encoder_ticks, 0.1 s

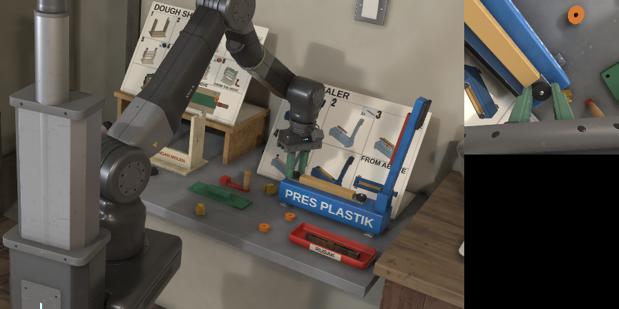R joints 23 52 71 0 56 113, 571 -289 82, 0 0 -100, -69 72 0, 26. Torso joints 461. Base. Camera -1113 -568 866, 88 24 -40, 30 -95 10
2312,2637,2861,2049,2690,3334,26,461,0,0,2048

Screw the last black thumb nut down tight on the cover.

2312,2638,2860,2049,2692,3337,39,461,0,0,2048
